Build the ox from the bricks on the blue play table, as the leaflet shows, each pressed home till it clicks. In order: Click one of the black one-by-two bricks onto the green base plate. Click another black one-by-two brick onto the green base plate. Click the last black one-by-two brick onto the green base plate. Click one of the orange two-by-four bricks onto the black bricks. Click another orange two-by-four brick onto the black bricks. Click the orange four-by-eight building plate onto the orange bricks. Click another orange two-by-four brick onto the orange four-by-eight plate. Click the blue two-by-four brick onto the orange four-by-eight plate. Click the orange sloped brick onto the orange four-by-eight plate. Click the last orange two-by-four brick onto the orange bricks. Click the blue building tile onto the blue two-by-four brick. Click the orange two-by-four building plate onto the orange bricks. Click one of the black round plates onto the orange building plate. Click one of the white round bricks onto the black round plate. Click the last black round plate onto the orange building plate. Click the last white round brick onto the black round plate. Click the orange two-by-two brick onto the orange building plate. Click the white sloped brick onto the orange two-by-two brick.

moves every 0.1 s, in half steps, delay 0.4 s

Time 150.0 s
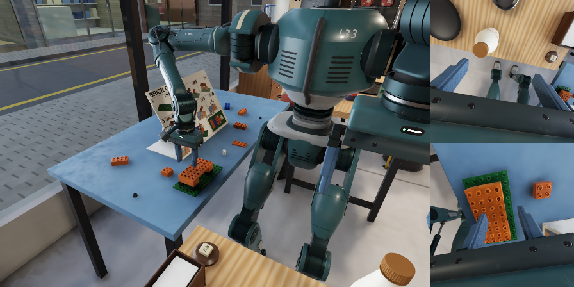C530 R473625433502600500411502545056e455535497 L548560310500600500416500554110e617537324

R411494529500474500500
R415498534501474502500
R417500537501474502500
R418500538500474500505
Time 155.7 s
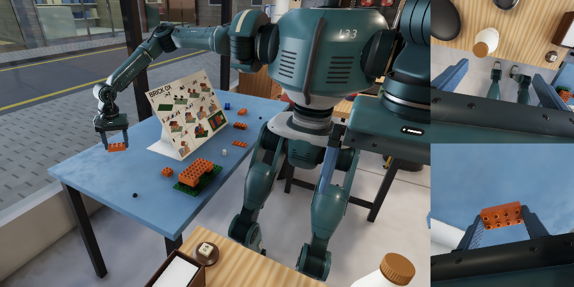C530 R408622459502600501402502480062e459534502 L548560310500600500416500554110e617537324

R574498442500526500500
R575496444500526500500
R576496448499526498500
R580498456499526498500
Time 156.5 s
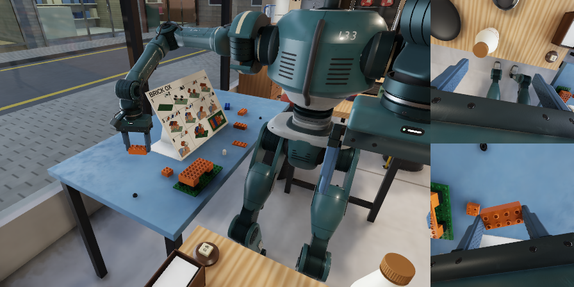C530 R436617439502600500401502514062e459534503 L548560310500600500416500554110e617537324

R583502470499526498500
R573502473499524498500e483502465
R561502480500520500500
R545500486500514500500
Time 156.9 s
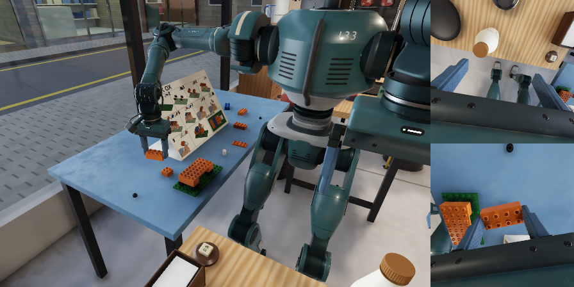C530 R455617430502600500406502534062e456535498 L548560310500600500416500554110e617537324

R531502491
R515500496499504498500
hold
R500500500
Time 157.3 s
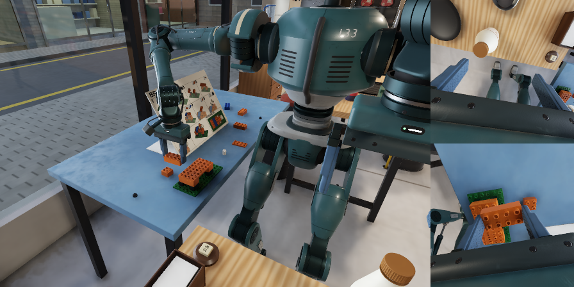C530 R470617425502600500413502549062e453536492 L548560310500600500416500553110e617536324

hold
R499500498
R499500498
R499500496501498502500 B500500498
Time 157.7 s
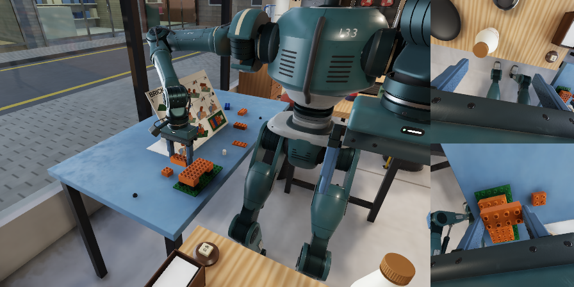C530 R473617424503600499414503551062e453536491 L548560310500600500416500553110e617536324

R498500494 B499501497
R497500492500498500500 B499501496
R498498491 B499501495
R499500488500498500500 B498501493
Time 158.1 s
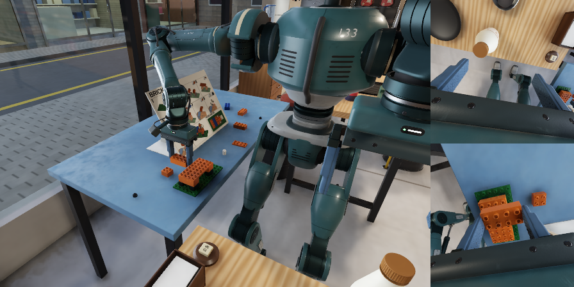C530 R473617424503600499414503551062e452536490 L548560310500600500416500554110e617536324

R497500487500496500500 B498502492
R498500484500496500500 B498502491
R496500482500496500500 L502500499 B498502490
R497500480500496500500 B497502488
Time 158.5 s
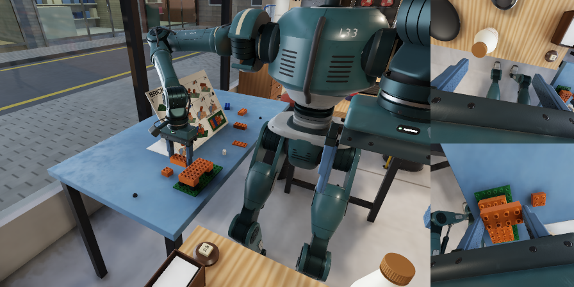C530 R472617424502600499414502551062e453537491 L547560311500600500416500555110e616536323

R494500479500494500500 B497503487
R496500478500494500500 B497503486
R496500475500494500500 B496503486
R493500472500494500500 B496503485
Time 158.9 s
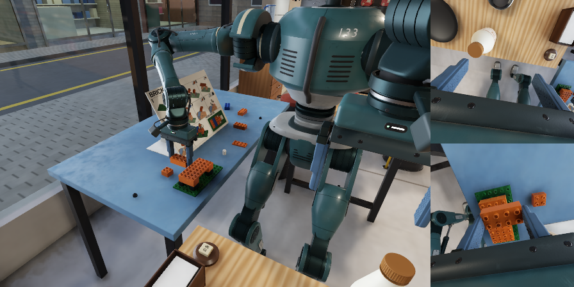C530 R472617424503600500414502551062e454538492 L544560312500600500418500557110e613536323

R495500471500494500500 B496504484
R494500469500494500500 B496504482
R494500469500492500500 B496504481
R493498468500492500500 B495504481
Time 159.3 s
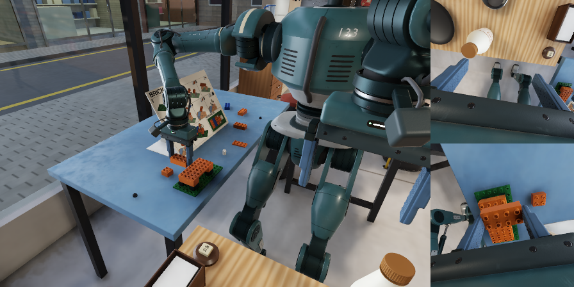C530 R472617424503600500414502550062e457539493 L541560314500600500420500560110e610536322

R493500465500492500500 B495504480
R493500462498492501500 B495504479
R494500464498492501500 B495504478
R493500462500490500500 B495505478
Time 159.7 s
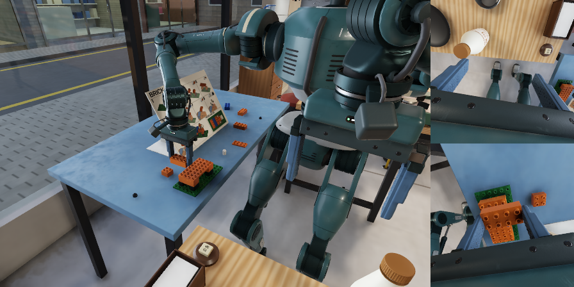C530 R472617424503600500414502551062e459540493 L537560317500600500423500564110e607536321

R493500462500490500500 B494505477
R494500459500492500500 B494505477
R492500461500492500500e491500459 B494505476
R491500459500490500500 B495505476
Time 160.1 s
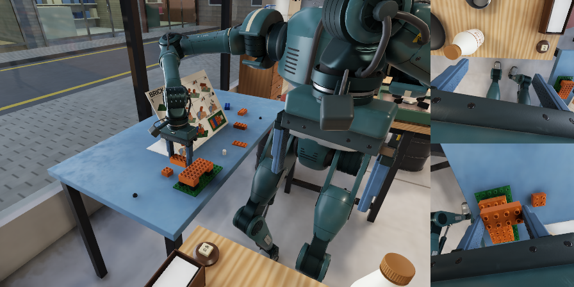C530 R472617424502600499414502551062e463542495 L532560320500600500427500568110e602536321

R491500456500490500500 B494505475
R491500456500490500500 B494506475
R492498458498490501500 B494506474
R494498457498490501500 B494506474
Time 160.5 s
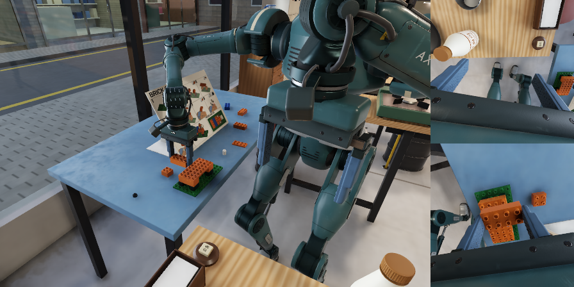C530 R472617424503600500414502551062e469543495 L526560325500600500433500574110e596536320

R493500455500490500500 B494505474
R491500456500488500500 B494505475
R491500456500490500500 B494505475
R491500456500490500500 B494506474
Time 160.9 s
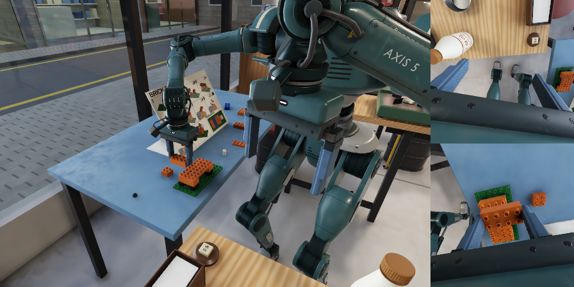C530 R473617424502600500414502551062e474544496 L521560330500600500438500579110e590536320

R491500456500490500500 B494506474
R493500455498490501500 B494506474
R494500457498490501500 B494505475
R492500458500490500500 B494505475
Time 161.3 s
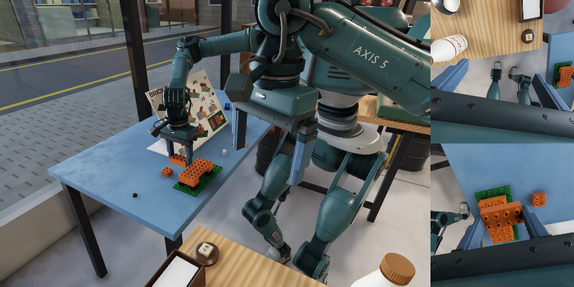C530 R472617424503600500414503551062e480545495 L516560336500600500444500583110e584536321

R491500459500490500500 B494505475
R492500458500490500500 B494505475
R492498458498490501500 B494505476
R492498461498490501500 B494505477
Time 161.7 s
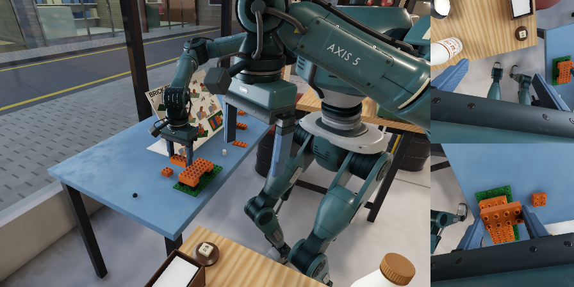C530 R473617424502600499414502551062e485546495 L512560341500600500450500587110e580536321

R492500461500490500500 B495505477
R493500462500492500500 B495505478
R492500463500492500500 B495505478
R493500465500492500500 B495504479
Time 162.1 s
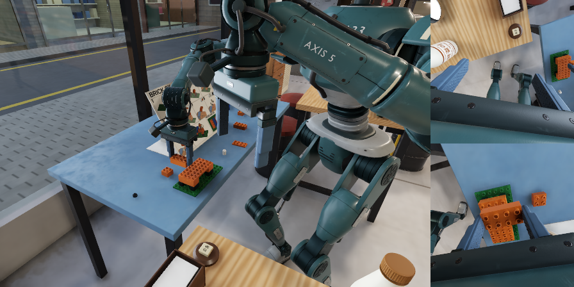C530 R472617424503600499414503551062e493547494 L508560348500600500457500590110e573536323

R494500467500492500500 B495504480
R493500468500492500500 B495504481
R494500469501492502500 B495504481
R494498469500492503500 B496504482
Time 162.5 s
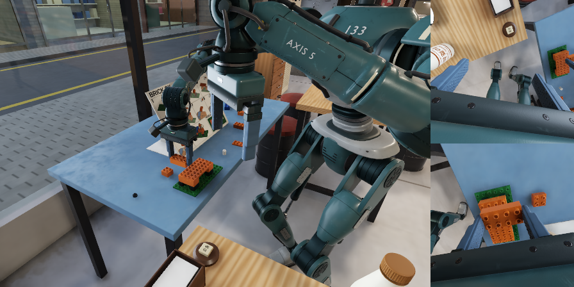C530 R472617424503600499414503551062e497548492 L505560353500600500462500593110e570536324

R493500472498494501500 B496504484
R495500474500494500500 B496503485
R497500474500494500500 B497503485
R496500478500494500500 B497503486
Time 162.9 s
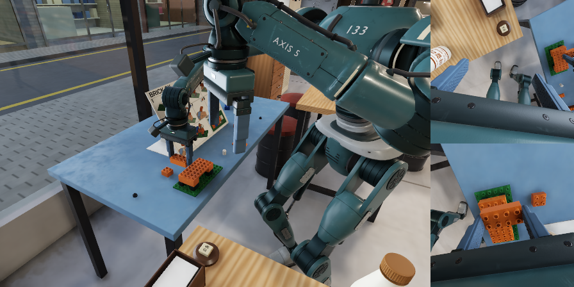C530 R473617424503600500414502551062e504548490 L503560359500600500469500595110e564536326

R494500479500496500500 B497503487
R497500480500496500500 B497502489
R498500481500496500500 B498502490
R498500484500496500500 B498502491
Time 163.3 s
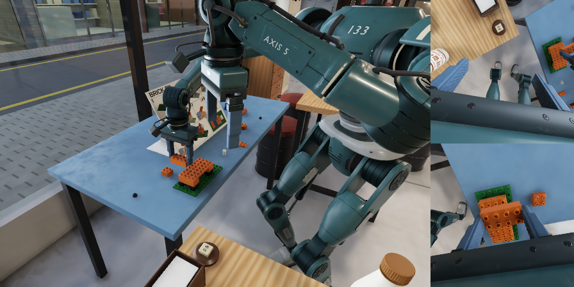C530 R473617424502600500414502550062e507548488 L501560363500600500472500596110e562536327

R497500487 B498502492
R497500490500498500500 B498501493
R498500491 B499501494
R498500494500498500500 B499501496
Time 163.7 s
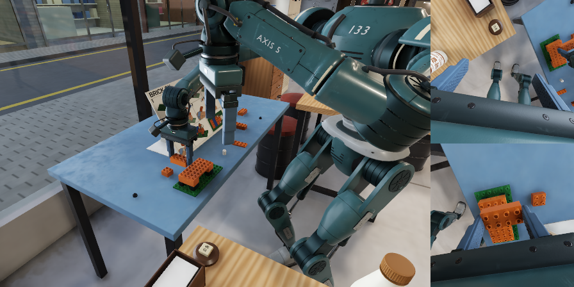C530 R472617424503600500414502551062e510549486 L500560366500600500476500597110e560536328

R498500494 B499501497
hold
hold
R500500500
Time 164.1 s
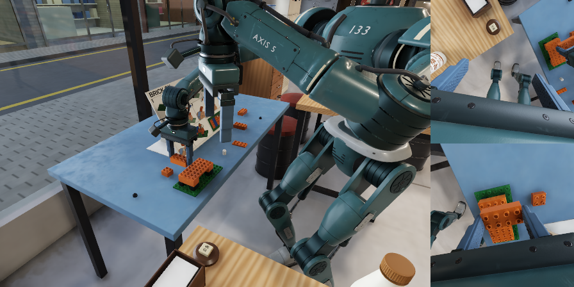C530 R472617424503600500414502551062e512549485 L499560368500600500478500598110e558536329

hold
hold
R508500507e498508517
R518500516
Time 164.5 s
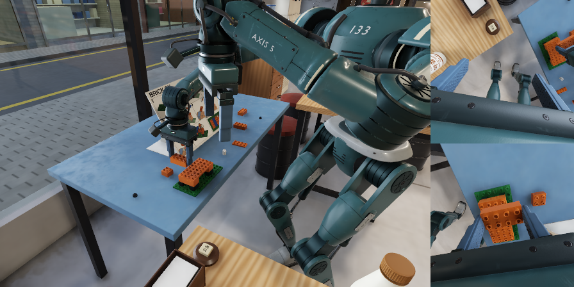C530 R472617424503600500414502551062e513549484 L499560368500600500478500598110e558536329

R530502532
R539500543
R548502551
R552502553
R553508555
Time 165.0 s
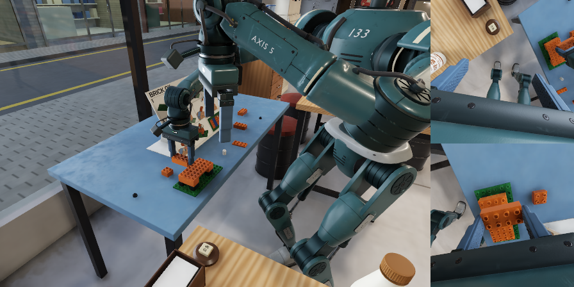C530 R474617425502600500414502551062e512550488 L499560368500600500478500598110e558537329

R549516550500502500500
R534530534
R516540518500500500500
R505538506
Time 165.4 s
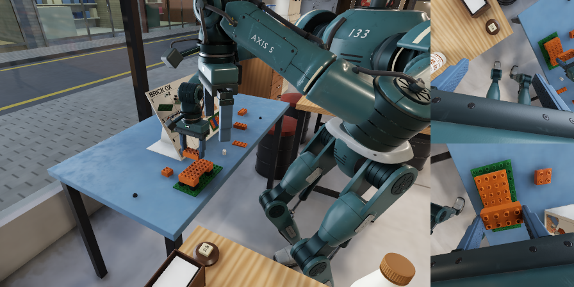C530 R485617437502600499414502551062e514549506 L499560368500600500478500598110e558537329

R501528502
R500514500
hold
R500500500498500501500
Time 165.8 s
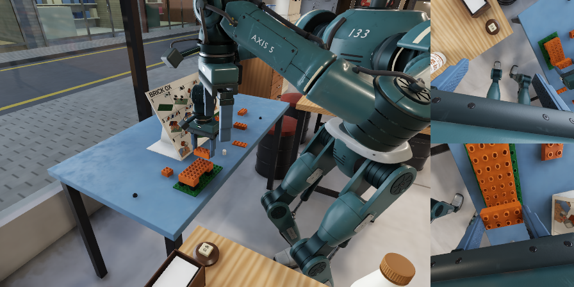C530 R491623443502600499414502552062e515552511 L499560368500600500478500598110e558537329

hold
hold
R497500500
R496502498
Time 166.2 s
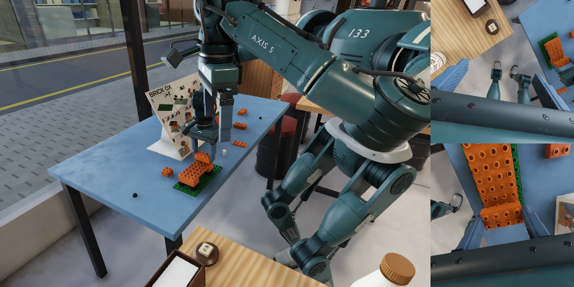C530 R491627443502600499414502551062e516553511 L499560368500600500478500598110e558537329

hold
R499504498
R500504500
R500504500
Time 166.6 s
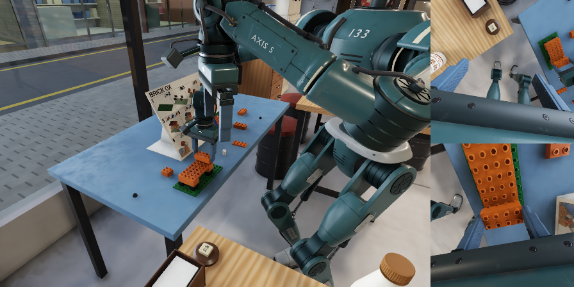C530 R491627443501600499414502551062e516553511 L499560368500600500478500598110e558537329

hold
R500502500
hold
hold
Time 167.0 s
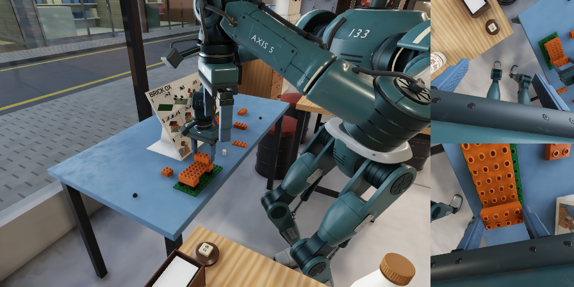C530 R491628443501600499414502551062e516554511 L499560368500600500478500598110e558537329

hold
hold
R500502500
R500504500
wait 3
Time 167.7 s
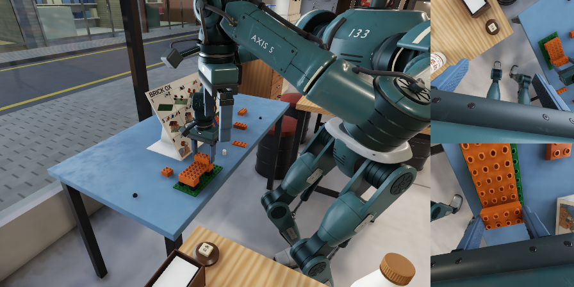C530 R491628443501600499414502551062e516554510 L499560368500600500478500598110e558537329

hold
R500502500
hold
R501504502
R501506502
R501508502
R501512502
R501514502
R501518502
R501520502
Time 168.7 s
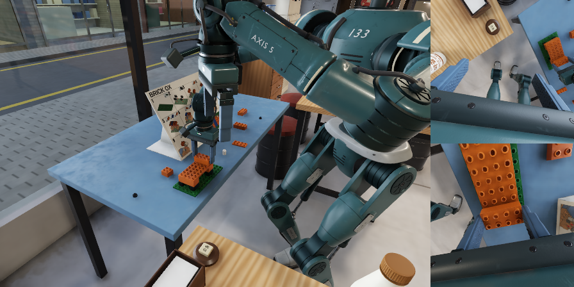C530 R491629443501600499414502551062e516554510 L500560368499600500478500598110e558537329

R500524500
R500526500
R501526502
R501526502500500500500
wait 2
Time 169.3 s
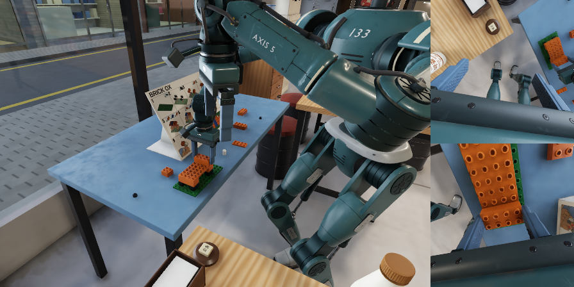C530 R491630443501600499414501551063e516555510 L500560368499600500478500598110e558537329

R501522502
R501518502
R501514502
R501510502
R501506502
R501502502
R501498502
R501496502
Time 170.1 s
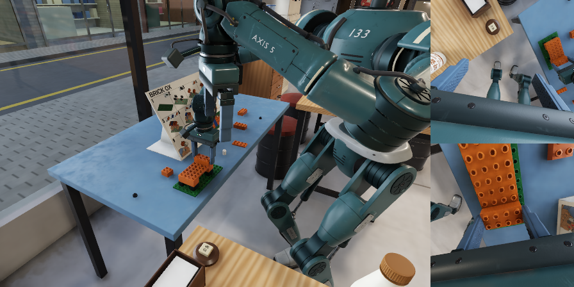C530 R491630443501600499414501551062e516555510 L499560368500600500478500598110e558537329

hold
R499496498
hold
hold
hold
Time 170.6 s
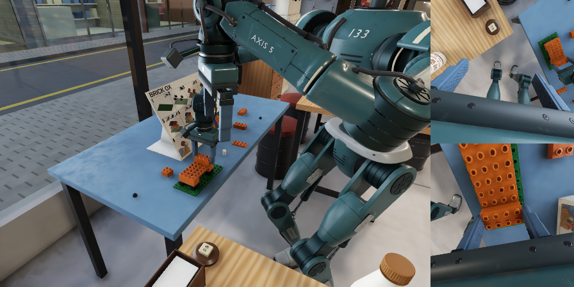C530 R491629443501600499414501551062e516555510 L499560368500600500478500598110e557537329

R500502500
R500506500500500500515
hold
hold
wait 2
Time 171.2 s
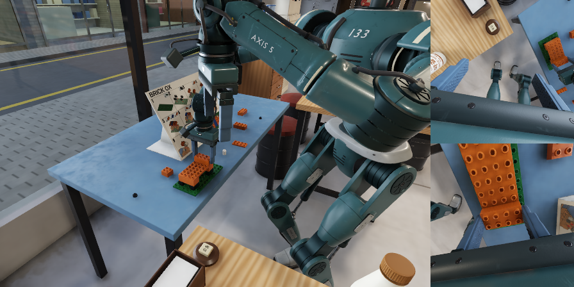C530 R491629443501600499414501551064e516555510 L499560368500600500478500598110e557537329

hold
R501486502
R501470504
R504452515
R508442529499500498500
R515454555
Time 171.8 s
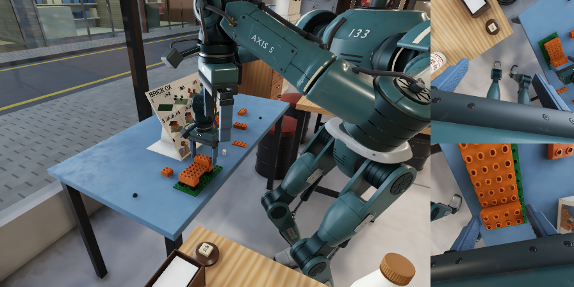C530 R491630443501600499414501551077e516555510 L499560368500600500478500598110e558537329

R521474575
R527490586502500499500
R528498587e536482576
R531502588
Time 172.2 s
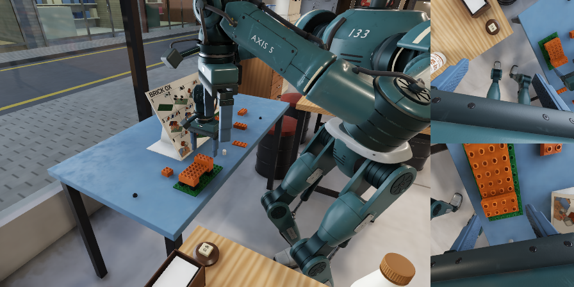C530 R492619448501600499414502551077e517549519 L499560368500600500478500598110e558537329

R532502589
R535504587
R537508583502500499504
R540510580
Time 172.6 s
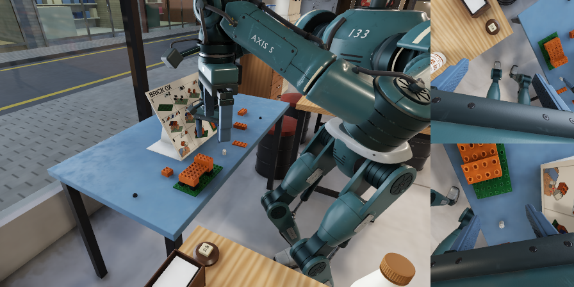C530 R497617463502600499414502551077e523547531 L499560368500600500478500598110e557537329

R543510581
R544510582
R541508582500500500503
R542510584
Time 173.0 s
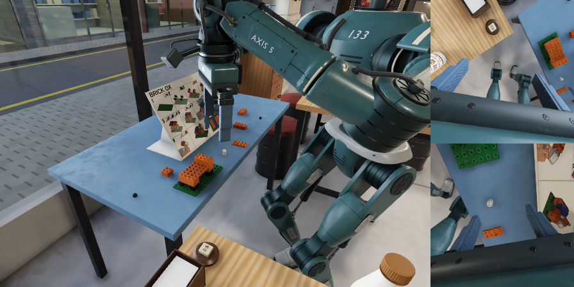C530 R505618483502600499414502551077e538544550 L499560368500600500478500598110e557537329

R544512582
R544510582
R543508581500502500500
R544508580
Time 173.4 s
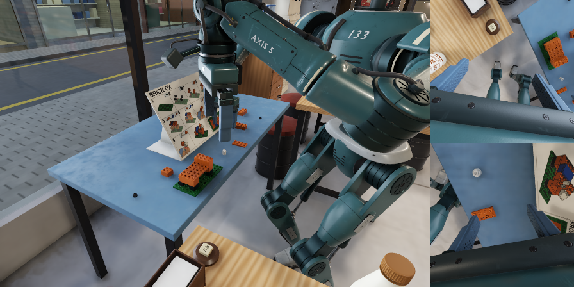C530 R514620501502600499414502551080e554540561 L499560368500600500478500598110e557537329

R547512580
R546518578
R542524574500500500504
R533534558
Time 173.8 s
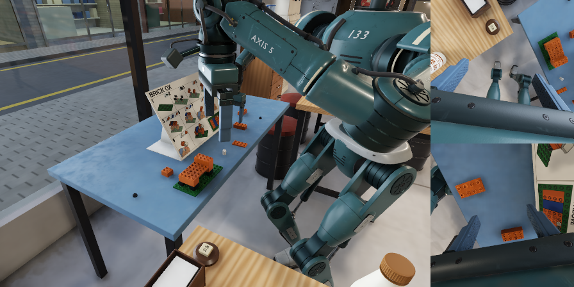C530 R523622518502600499415502552080e571534567 L499560368500600500478500598110e557537329

R522538541
R513534526
R508526514
R504514505
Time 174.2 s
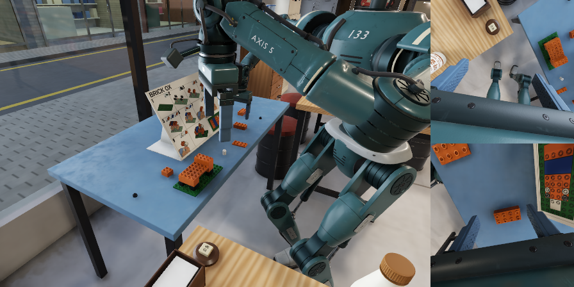C530 R533626534502600499415502552084e582529569 L499560368500600500478500598110e557537329

R501504502
R500500500502500499503
hold
R500500500500500500494
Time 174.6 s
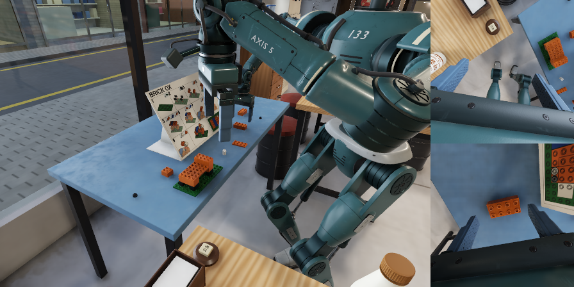C530 R535633539502600499415502552084e581529568 L499560368500600500478500598110e557537329

hold
hold
hold
R498506501
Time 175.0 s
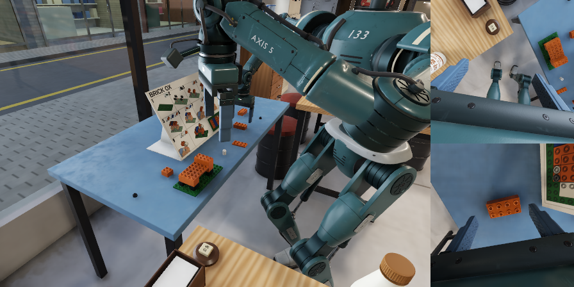C530 R535633539502600500415502552087e581529568 L499560368500600500478500598110e557537329

R497514500500500500495
R496524501
R497530502
R498532504
R498530501
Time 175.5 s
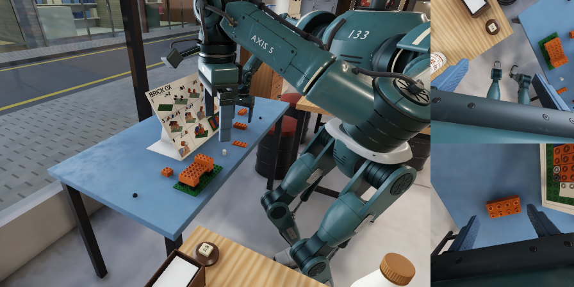C530 R535633539502600499415502552082e580529568 L499560368500600500478500598110e557537329

R500522500
R500514500
R500508500
hold
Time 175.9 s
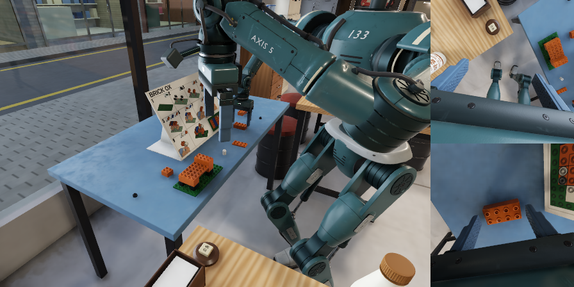C530 R534640539502600499415502552077e575532568 L499560368500600500478500598110e557537329

hold
hold
R500498500499500498460
R500500500499500498460
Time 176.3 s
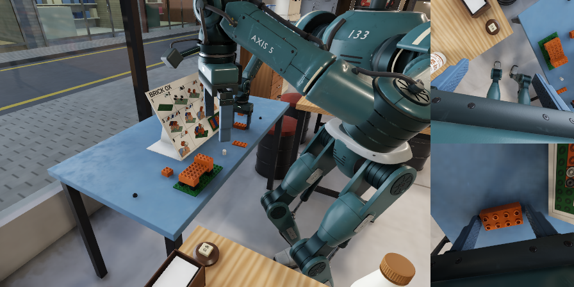C530 R534643539502600499415502552077e573533568 L499560368500600500478500598110e557537329

R498500501500500500460
R500500500500500500460
R500500500500500500490
R500500500500500500490
R500500500500500500490
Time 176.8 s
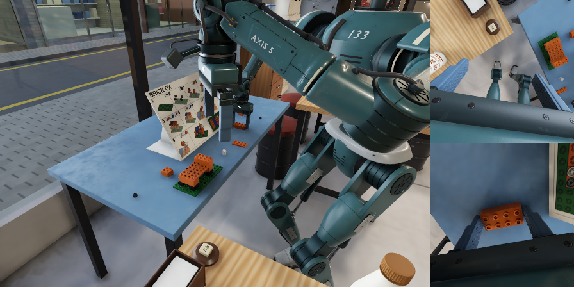C530 R534643539503600499415503552063e573533568 L499560368500600500478500598110e557537329

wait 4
R500486500
R500470500501500502500
R499448498
R497434492e545484506
R483440468
